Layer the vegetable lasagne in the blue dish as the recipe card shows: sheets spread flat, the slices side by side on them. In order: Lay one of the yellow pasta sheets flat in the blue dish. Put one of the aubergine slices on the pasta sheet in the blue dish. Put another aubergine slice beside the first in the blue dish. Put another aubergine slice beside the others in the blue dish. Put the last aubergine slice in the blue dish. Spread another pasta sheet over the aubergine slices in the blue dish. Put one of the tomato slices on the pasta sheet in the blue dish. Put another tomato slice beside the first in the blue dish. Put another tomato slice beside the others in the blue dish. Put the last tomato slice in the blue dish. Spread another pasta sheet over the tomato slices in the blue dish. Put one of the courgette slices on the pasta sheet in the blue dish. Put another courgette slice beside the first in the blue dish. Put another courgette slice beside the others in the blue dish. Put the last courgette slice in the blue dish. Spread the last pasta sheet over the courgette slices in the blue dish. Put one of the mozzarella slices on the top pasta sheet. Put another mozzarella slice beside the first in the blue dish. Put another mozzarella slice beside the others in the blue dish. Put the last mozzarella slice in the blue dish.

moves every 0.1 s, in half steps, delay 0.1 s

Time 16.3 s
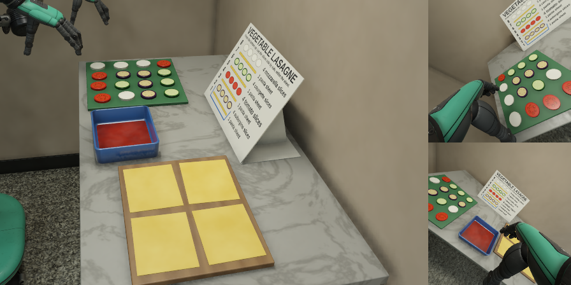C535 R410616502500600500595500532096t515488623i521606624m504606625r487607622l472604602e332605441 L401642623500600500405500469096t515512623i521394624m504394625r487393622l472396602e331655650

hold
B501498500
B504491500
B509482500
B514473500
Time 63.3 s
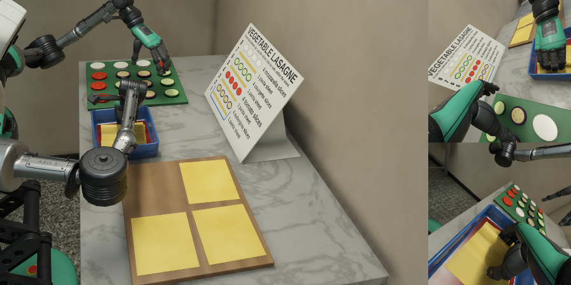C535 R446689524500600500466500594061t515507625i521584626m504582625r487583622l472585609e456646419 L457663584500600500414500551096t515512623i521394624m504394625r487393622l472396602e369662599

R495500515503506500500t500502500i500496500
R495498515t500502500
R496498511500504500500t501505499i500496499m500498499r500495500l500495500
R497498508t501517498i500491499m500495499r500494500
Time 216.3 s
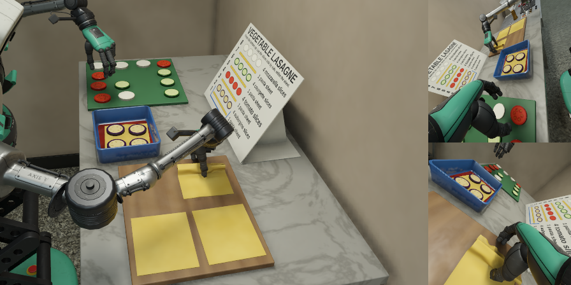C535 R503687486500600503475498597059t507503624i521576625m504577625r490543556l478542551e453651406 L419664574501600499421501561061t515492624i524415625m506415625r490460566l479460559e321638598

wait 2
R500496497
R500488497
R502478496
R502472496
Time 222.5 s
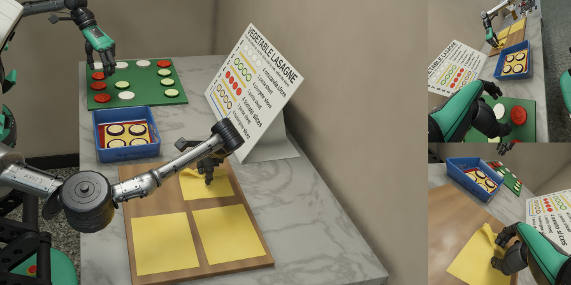C535 R509686473500600499475501597027t515526624i524568625m506568625r490540566l479540559e452649402 L419664574501600499421501561061t515492624i524415625m506415625r490460566l479460559e321638598

Ri500499500
hold
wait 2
R498500501494500500500
R498500504490500498500i499499500m500499499
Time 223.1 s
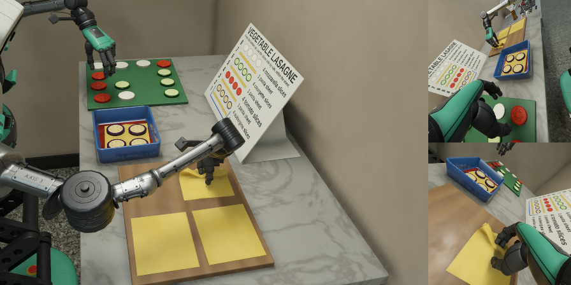C535 R509686472500600499475501597028t515526624i524568625m506568626r490540566l479540559e452649402 L419664574501600499421501561061t515492624i524415625m506415625r490460566l479460559e321638598

R497500508486500496500
R496500511486500496500
R498500515486500496500
R496500520487500498500m500501501
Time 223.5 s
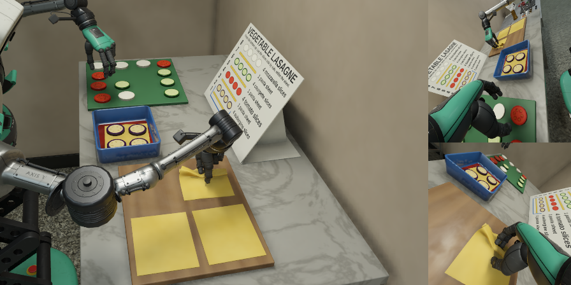C535 R509686474503599489475511596026t515526624i523567625m506567625r490540566l479540559e453647406 L419664574501600499421501561061t515492624i524415625m506415625r490460566l479460559e321638598

R494498521489500496500i501501501
R493498522492500497500
R493500522i501501500
R494502521
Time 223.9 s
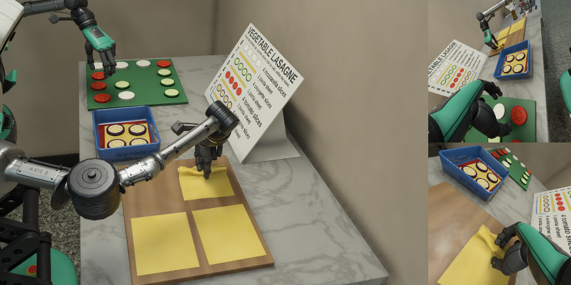C535 R508686478504598483475517595027t515526624i524567626m506568625r490540566l479540559e454646408 L419664574501600499421501561061t515492624i524415625m506415625r490460566l479460559e321638599

R494502521
R496502522
R496502522i500502500m500502500
R494502521
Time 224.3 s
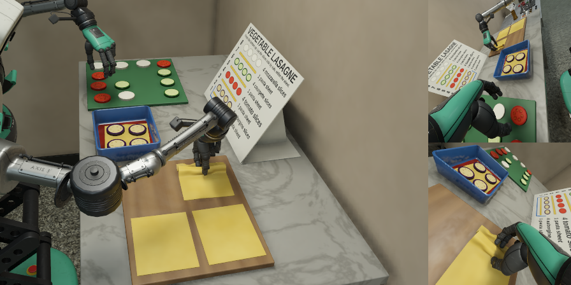C535 R507686482505598483475517595026t515526624i524567625m506567625r490540566l479540559e454646411 L419664574501600499421501561061t515492624i524415625m506415625r490460566l479460559e321638598

R494502521
R495502518
R496500517i500503501m501502501
R496502514m501503501
